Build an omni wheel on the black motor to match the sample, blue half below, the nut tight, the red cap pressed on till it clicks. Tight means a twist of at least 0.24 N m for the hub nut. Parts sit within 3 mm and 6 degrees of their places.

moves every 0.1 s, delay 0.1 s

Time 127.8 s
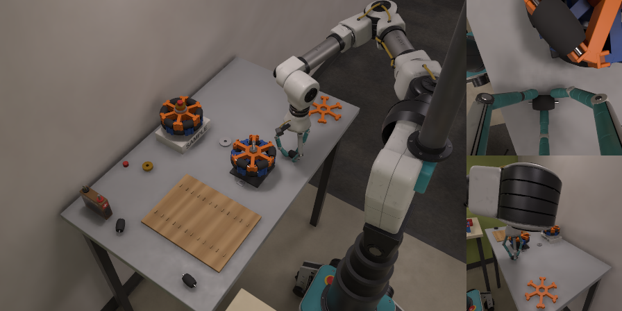C549 R544781492500600500479500598027t500482699i516509699m480512700e608690550

Rm509494497
Ri493497498
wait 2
R500485498500501500500
R500469498501503500500
R496448499502510498500
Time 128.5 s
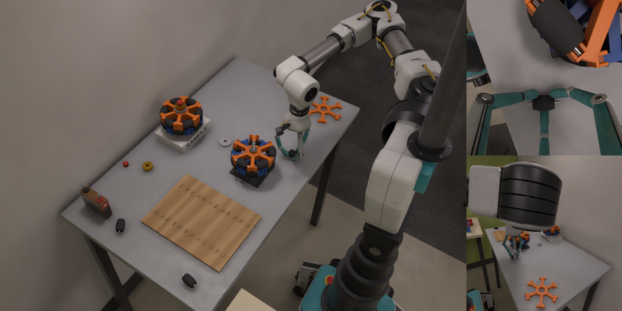C549 R544779492500600500479500598027t500482699i516508699m480512699e608690550

R490435502504518495500e485472498
R475432507505524493500i492498497e471466496
R458439513505526492500
R440458517504527492500
R428477516504527492500
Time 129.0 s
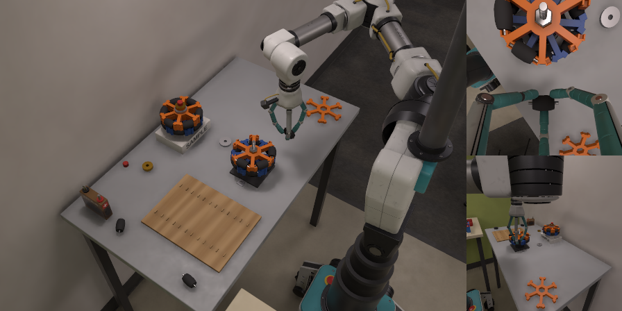C549 R536754496508600504507495600026t500482699i515509698m479512700e600678549

R421492504503528491500t500506498i493498498m511495497
R421499486503527491500e419499468
R426502466503527492500e418500460
R435505454502526492500e426503457
R450511455502521494500
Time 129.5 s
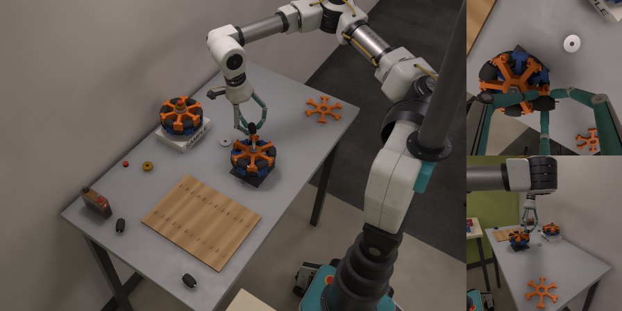C549 R505751493523597501544488589026t500483699i515509699m480513700e569675538

R465517464501515496500
R481515479i492499498
hold
hold
hold
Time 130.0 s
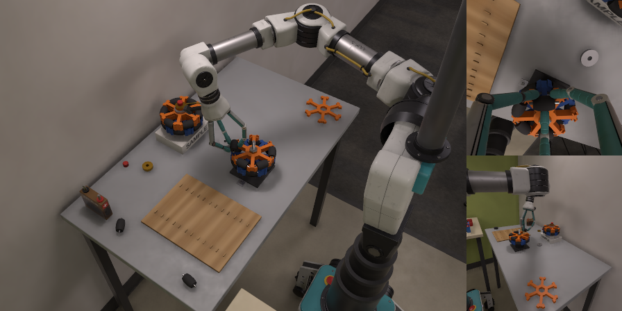C549 R493756481528596498557484580026t500483699i515509699m480513700e551679526

R501499499500500501500
R500499498
hold
R500500498
R500502499500499500500
R500503499
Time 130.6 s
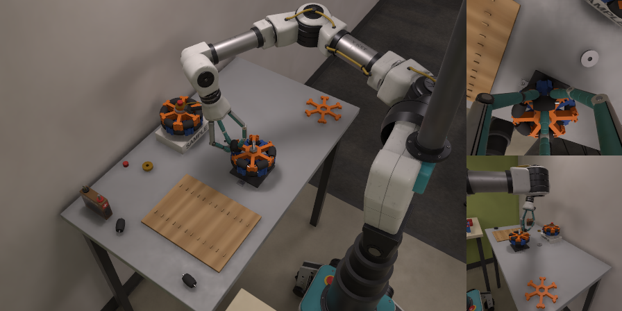C549 R493756481527596498557485580026t500483699i515509699m480513700e551679526

R500504499
R501503498
R501504498
R501505499t500504499i492499498m511493496
R500506499
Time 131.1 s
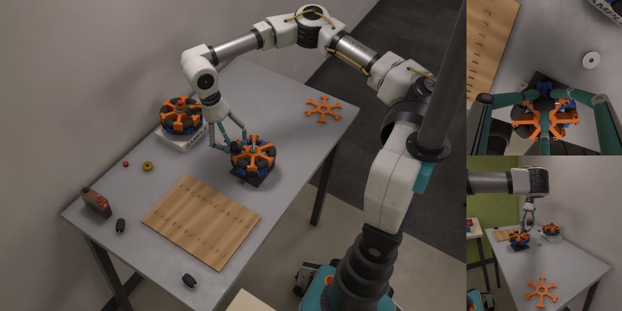C549 R493758481527596498557485581026t500483699i515509699m480513700e551680526

R500506499
R500505499
R500505499
hold
hold
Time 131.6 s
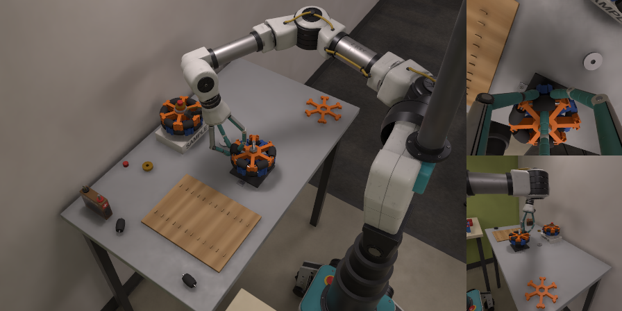C549 R493761482527596498557485581026t500483699i515509699m479512699e551681526

Rt500502500i496499500m508496498
R501499498
Ri495499499
Rm510495497
R500499499t500502499i496500499m507496498
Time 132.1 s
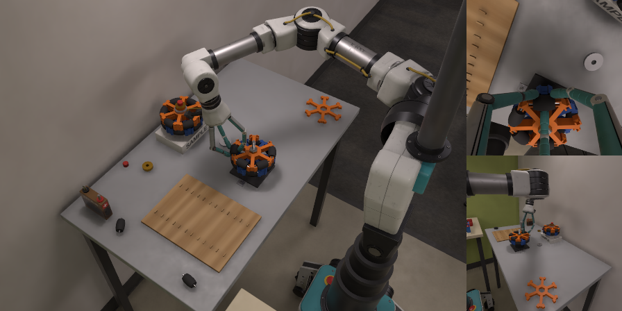C549 R493762481527596498557485581027t500483699i516509700m480513699e551681526

Rt500501500i499500500m502499500
Rt500499500i501500500m499500500
Rt500498500i501501500m499501500
Rt500498500i502501500m499501500
Rt500497500i502502500m498501500
Rt500493500i506504500m495502500
